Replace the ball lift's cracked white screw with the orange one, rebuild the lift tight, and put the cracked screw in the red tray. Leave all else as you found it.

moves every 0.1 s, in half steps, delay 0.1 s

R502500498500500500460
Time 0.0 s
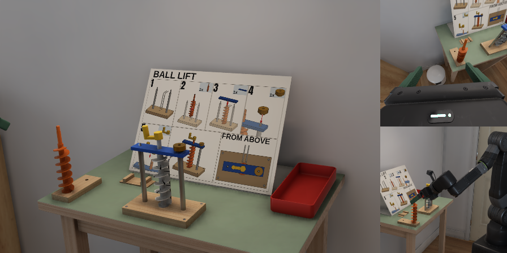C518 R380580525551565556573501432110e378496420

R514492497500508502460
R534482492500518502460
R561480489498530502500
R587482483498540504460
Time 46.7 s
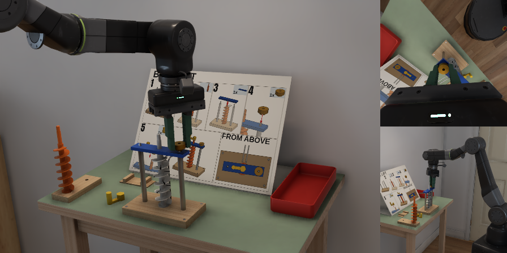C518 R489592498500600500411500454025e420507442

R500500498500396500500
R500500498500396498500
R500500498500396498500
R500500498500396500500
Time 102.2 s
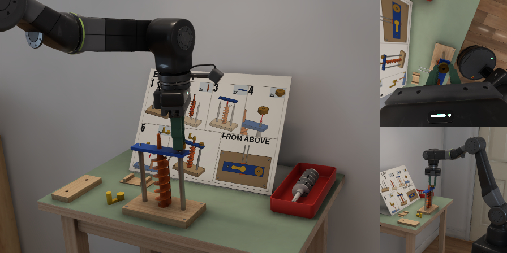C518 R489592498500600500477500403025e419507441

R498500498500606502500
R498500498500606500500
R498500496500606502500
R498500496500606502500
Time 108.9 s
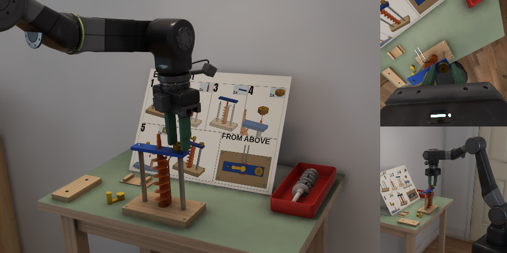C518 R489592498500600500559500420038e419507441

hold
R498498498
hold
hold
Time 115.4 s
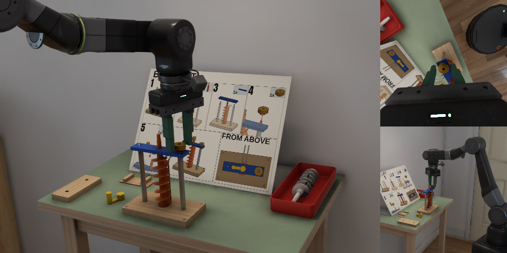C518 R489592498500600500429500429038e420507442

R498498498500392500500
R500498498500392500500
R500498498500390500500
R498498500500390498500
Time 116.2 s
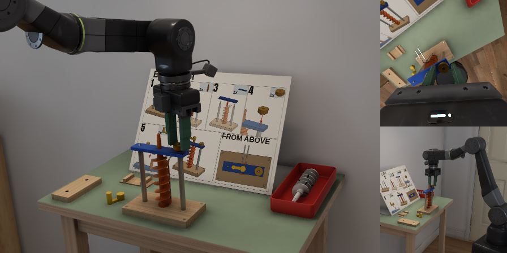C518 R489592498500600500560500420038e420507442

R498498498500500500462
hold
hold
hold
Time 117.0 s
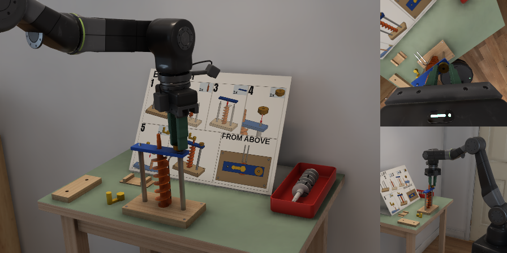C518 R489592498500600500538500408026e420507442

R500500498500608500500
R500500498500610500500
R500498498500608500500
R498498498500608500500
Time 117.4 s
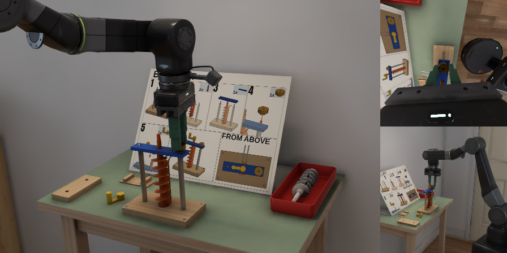C518 R489592498500600500458500409025e420507442

R498498498502610500500
R498498498502610500500
R498498498500608500500
R498498496500608500500
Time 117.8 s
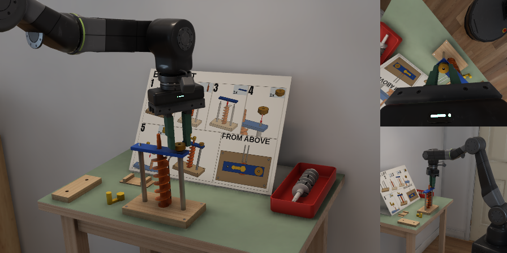C518 R489592498500600500405500470025e420507442

R498498496500608502500
R498498496500608502500
R498498498500608502500
R498498498500610502500
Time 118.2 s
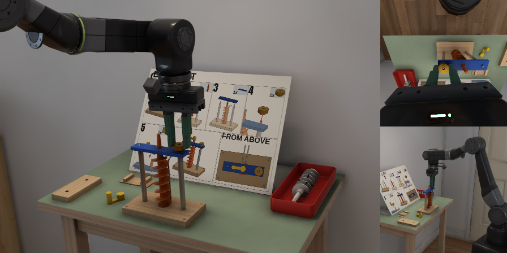C518 R489592498500600500413500550025e419507442

R498498498500610502500
R498498498502608502500
R498498498502608500500
R498498498502608500500
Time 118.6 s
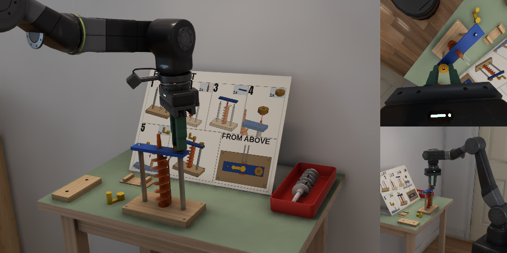C518 R489592498500600500479500598025e420507442

R498498498502608502500
R498498498502610502500
R498498498500610500500
R498498498500608500500
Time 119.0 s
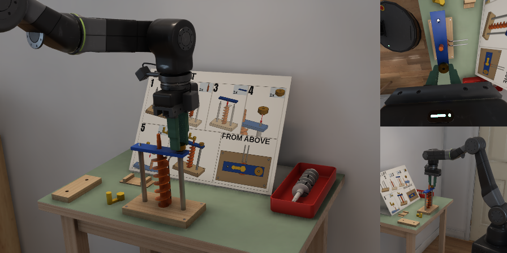C518 R489592498500600500558500581025e420507442

R498498498500608500500
R498498498500608500500
R498498498500608500500
R498498498500608500500
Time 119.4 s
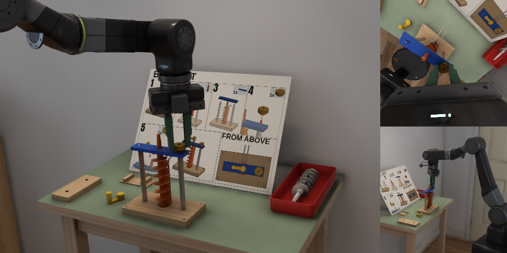C518 R489592498500600500599500513025e420507442

R498498498502602500500
R498498498502564500500
hold
hold
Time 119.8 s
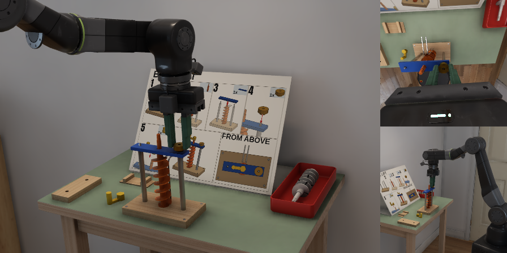C518 R489592498500600500589500455025e419507442

hold
R498498498500500502515
R498498498500500500513
R498498498500500500500
hold
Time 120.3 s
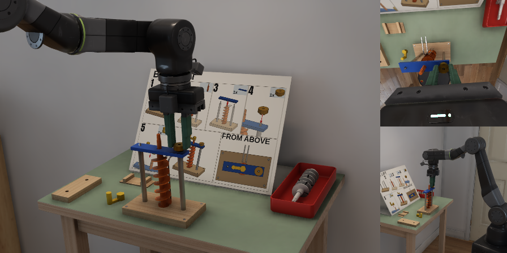C518 R489592498500600500589500455026e419507442

hold
hold
R498498498500476500500
R498498498500432500500
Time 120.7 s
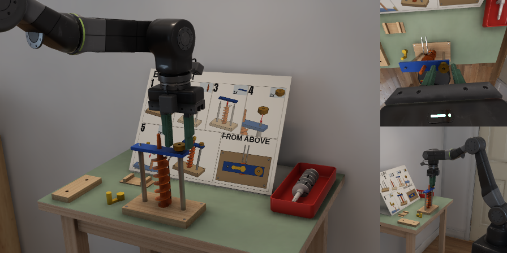C518 R489592498500600500589500455038e420507442

R500498500500400500500
R500498500500392500500
R498500498500392500500
R498500498502392500500
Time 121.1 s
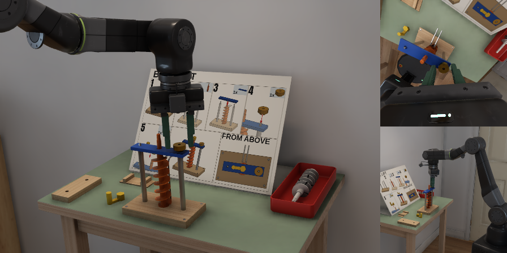C518 R489592498500600500598500519038e420507442

R498498498502392500500
R500498498500392498500
R500498498500392498500
R498498498500392500500
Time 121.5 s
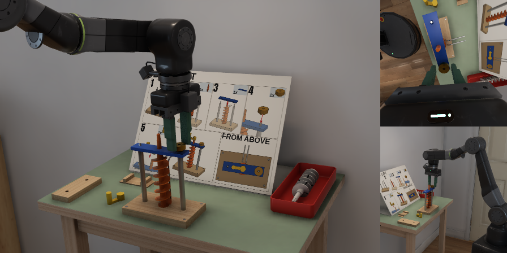C518 R489592498500600500553500585038e420507442

R498498498500390500500
R498498500500390498500
R500498500500392498500
R500498498500392500500
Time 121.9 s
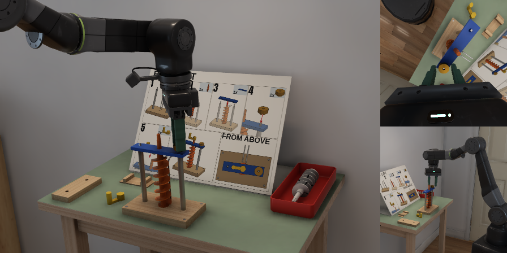C518 R489592498500600500472500596038e419507441

R498500498500392500500
R498500498500392498500
R498498498500392498500
R498498498500392500500
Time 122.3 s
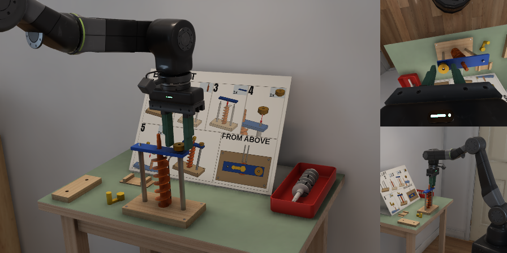C518 R489592498500600501410500545038e419507441

R500498498500392500500
R500498498500392498500
R498498500500392498500
R498498500500390498500
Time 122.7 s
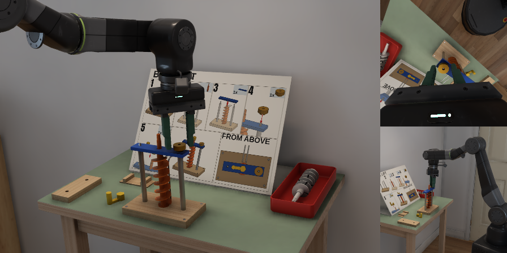C518 R489592498500600500407500464038e420507441

R500500498500390498500
R498500498500392500500
R498498498500392500500
R500498498500392498500
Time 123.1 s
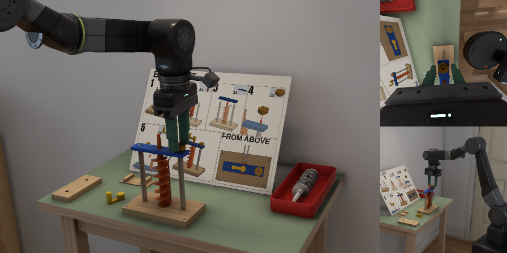C518 R489592498500600500464500407038e420507442

R500498498500392498500
R498498500500392500500
R498498500500416500500
R498500498500460500500
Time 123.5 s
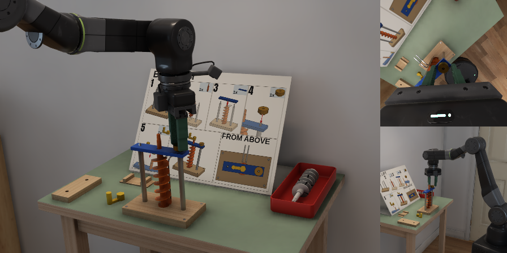C518 R489592498500600500544500410038e420507442

hold
hold
R500498498500500500462
hold
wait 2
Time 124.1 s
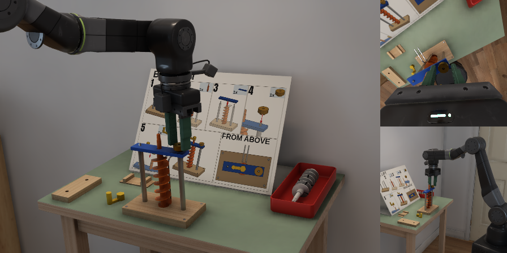C518 R489592498500600500560500420038e420507442

hold
hold
R498498498500526500500
R498498498500570500500
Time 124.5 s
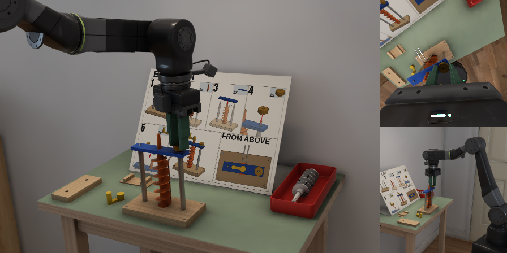C518 R489592498500600500560500420027e420507442

R498498498500598500500
R500498498500608500500
R500498498500608500500
R500498498500608500500
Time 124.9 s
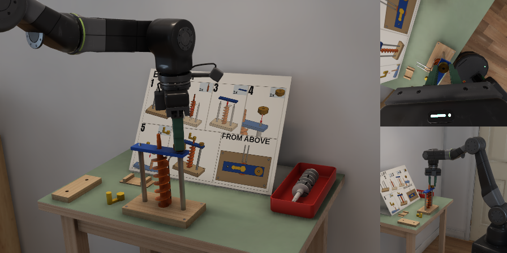C518 R489592498500600500498500400027e420507442

R500498498500610500500
R500498498500610500500
R498498496500608500500
R498498496500608500500
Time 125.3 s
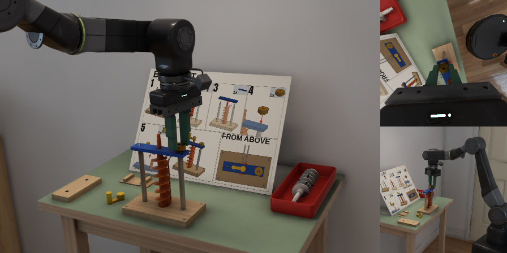C518 R489592498500600500425500434027e420507442

R498498496500608500500
R498498496500608500500
R498498496500610500500
R498498496500610500500
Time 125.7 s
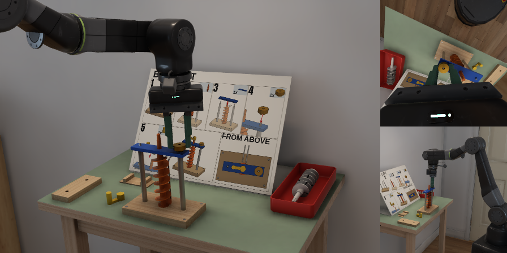C518 R489592498500600500401500511027e420507442

R498498496500608502500
R498498496500608502500
R498498496502608502500
R496498496502608502500
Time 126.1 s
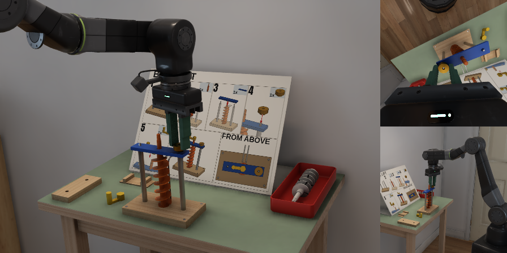C518 R489592498500600500441500581027e420507442

R496498496500610502500
R496498498500610502500
R496498498500608502500
R496498498500608502500
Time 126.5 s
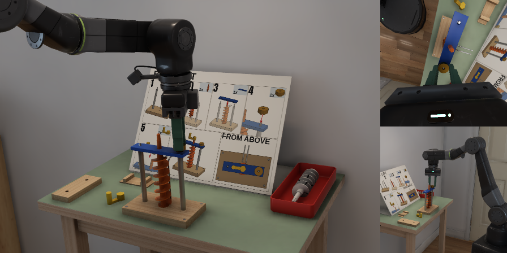C518 R489592498500600500521500598027e420507442

R496498498500608500500
R496498498500608500500
R498498498502608500500
R498496498502610500500
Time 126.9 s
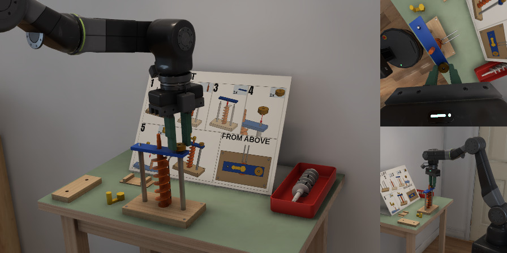C518 R489592498500600500586500551027e420507442

R498496498500610500500
R498496498500608500500
R498496498500584500500
R498496498502540500500
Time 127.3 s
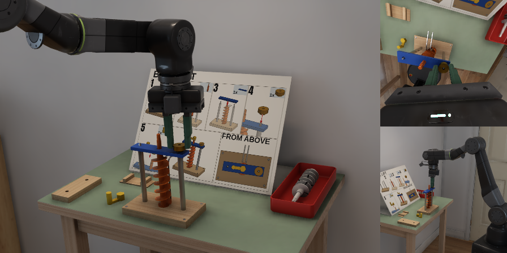C518 R489592498500600500596500471027e419507442

hold
hold
R498496498500500502514
R498496498500500502511
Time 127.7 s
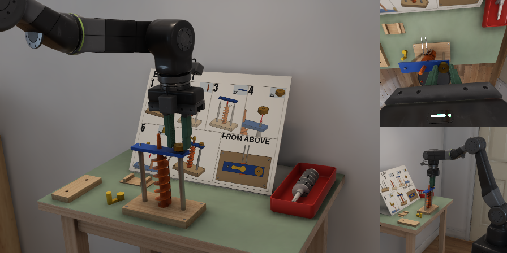C518 R489592498500600500589500454027e419507441

hold
hold
R500500500500500500500
R500504500
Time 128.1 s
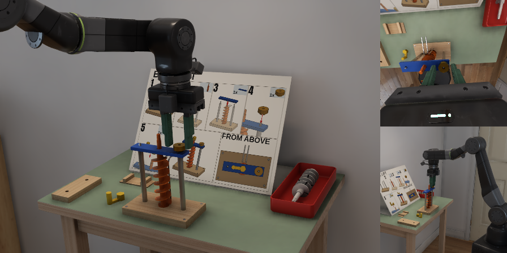C518 R489592498500600500589500454038e419507441

R500506500500492500500
R498502498500454500500
R498500498500412500500
R498498498500394498500
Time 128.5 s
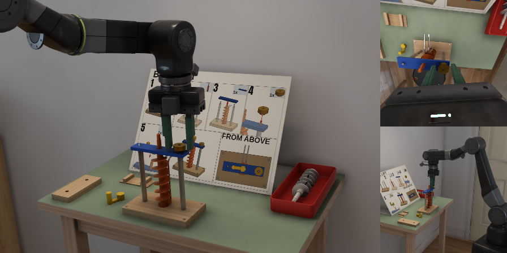C518 R489593498500600500597500477038e420507442

R500498500500392498500
R498498500500392500500
R498500498500392500500
R500500498500392500500
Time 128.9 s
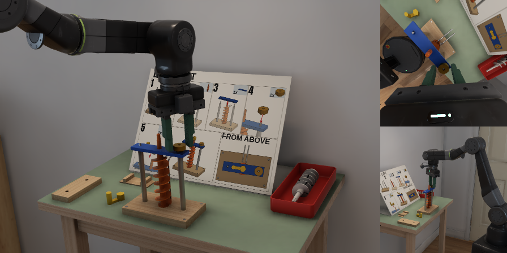C518 R489593498500600500583500556038e420507442

R500498498500392500500
R498498498500392500500
R498498498500390498500
R498498498500390498500
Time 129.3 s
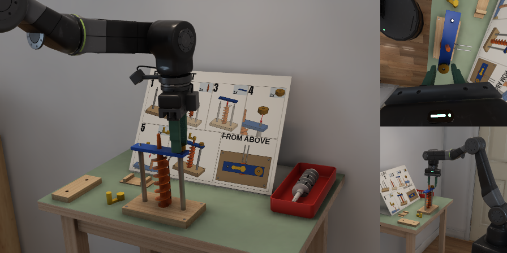C518 R489593498500600500514500599038e420507442

R498498500500392500500
R500498500500392500500
R500500498500392500500
R498500498500392498500
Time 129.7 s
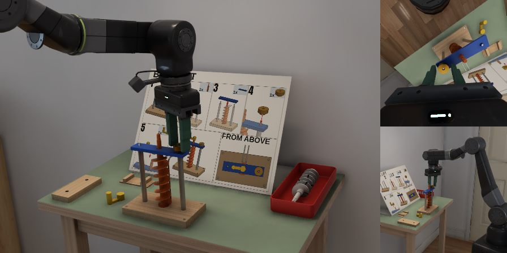C518 R489593498500600500436500577038e420507442

R498498498500392498500
R498498498500392500500
R500498498500392500500
R500498498500390498500
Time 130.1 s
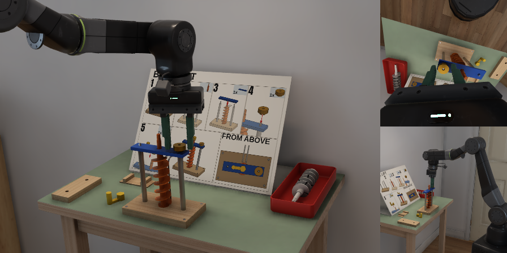C518 R489593498500600500400500505038e420507442

R498498498500390498500
R498498500500392500500
R500500500500392500500
R500500498500392498500
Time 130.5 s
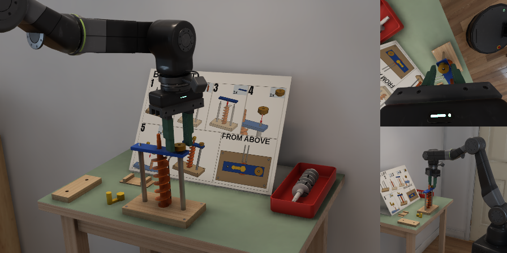C518 R489593498500600500429500429038e420507442

R498498498500392498500
R498498498500392500500
R498498498500392500500
R500498498500392500500
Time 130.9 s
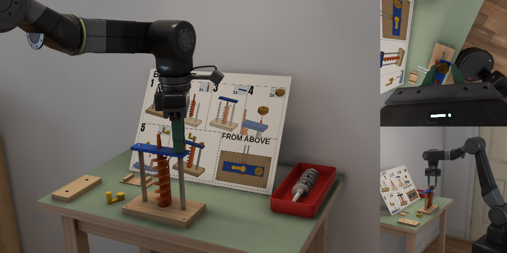C518 R489593498500600500504500400038e420507442

R498498498500398498500
R498500500502436500500
hold
R500498498500498500500
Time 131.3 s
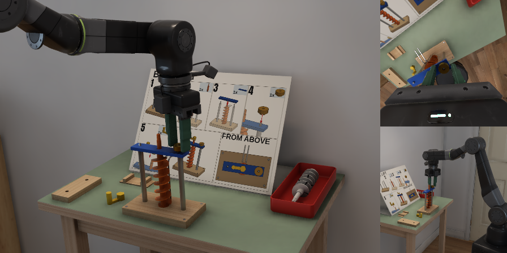C518 R489593498500600500559501420038e420507442

R500498498500500498462
hold
hold
hold
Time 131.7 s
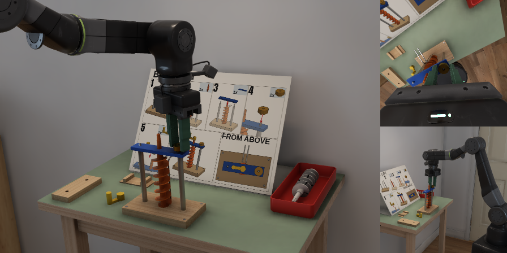C518 R489593498500600500560500420026e420507442

hold
hold
R498498498500542500500
R498498498500582502500
R498498498500594502500
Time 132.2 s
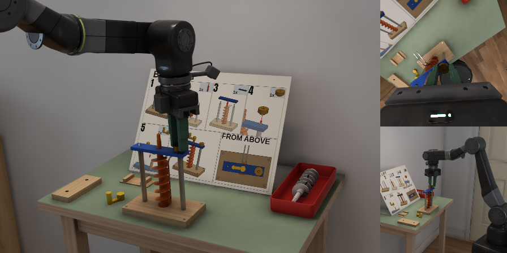C518 R489593498500600500541500409026e420507442

R498498498500594500500
R498498498500596500500
R498498498500596500500
R498498498500594500500
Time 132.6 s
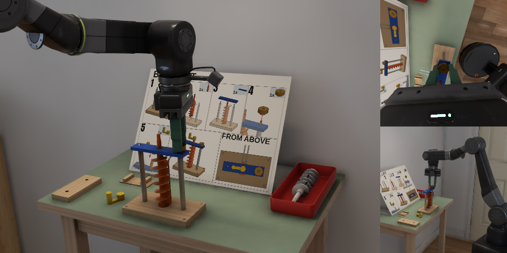C518 R489593498500600500469500405026e420507442

R498498498500594500500
R498498498500596502500
R498498498500592502500
R498498498500576500500
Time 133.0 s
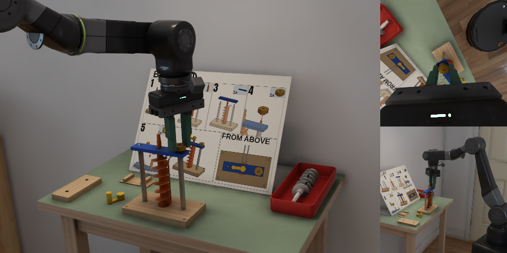C518 R489593498500600500414500449026e420507442

R498498498500560500500
R498498498500552500500
R498498498500550500500
R498498498500552500500
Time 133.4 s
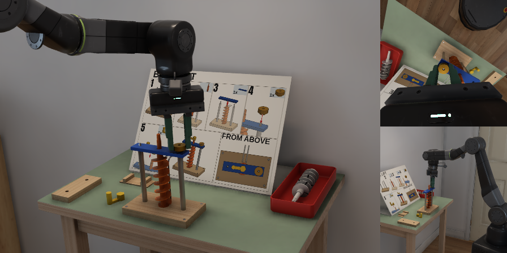C518 R489593498500600500400500492026e420507442

R500498498500552500500
R500498498500552500500
R500498500500552500500
R500498500500540500500
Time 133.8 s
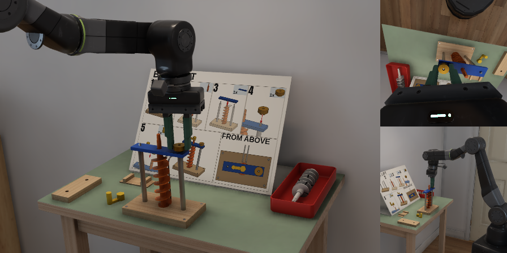C518 R489593498500600500404500529027e420507442

R500498498500526500500
R498498498502520500500
R498498498502518500500
R498498498500518500500
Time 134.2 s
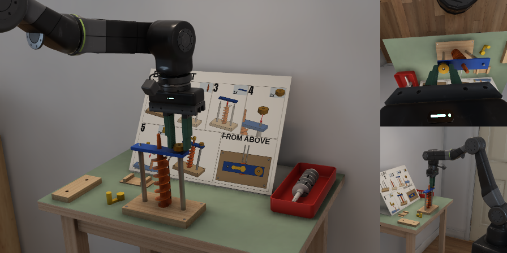C518 R489593498500600500412500547027e420507442

R500498498500520500500
R500498498500532500500
R500498498500544500500
R500498498500548500500
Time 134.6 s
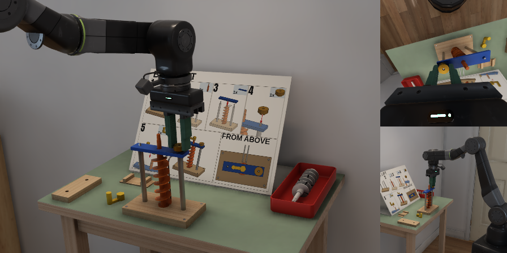C518 R489593498500600500424500564026e420507442

R500498498500546500500
R498498498500532500500
R498498498500496500500
hold
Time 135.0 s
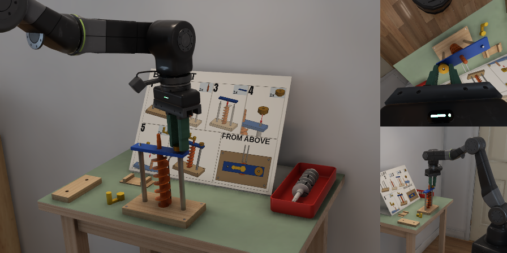C518 R489593498500600500441500580025e420507442

hold
hold
hold
R500498498500498500515
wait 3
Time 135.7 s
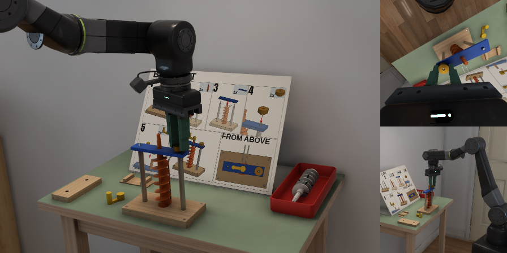C518 R489593498500600500437500578025e420507442

hold
hold
R498500500500498500500
R498500500500472500500
R498498498500438500500
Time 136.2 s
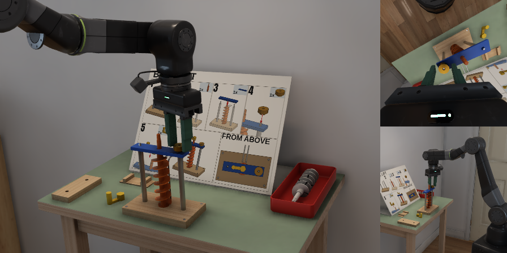C518 R489593498500600500437500577040e420507442

R498498498500418500500
R500498498500414498500
R500498498500416498500
R498498498500416500500
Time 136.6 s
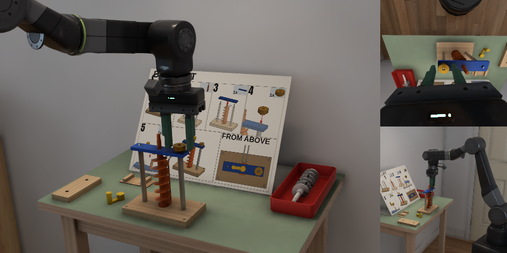C518 R489593498500600500405500532040e420507442

R498500498500416500500
R498500500500418500500
R498498500500444500500
R500498498500478500500
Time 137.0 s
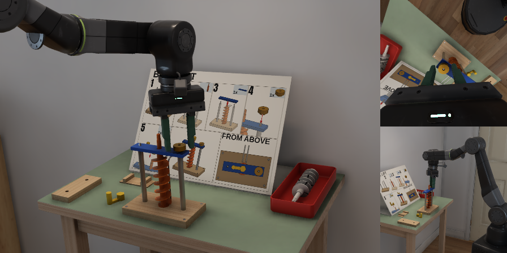C518 R489593498500600500405500469040e420507442

hold
hold
R496478500500490496496
R492458502499476490500
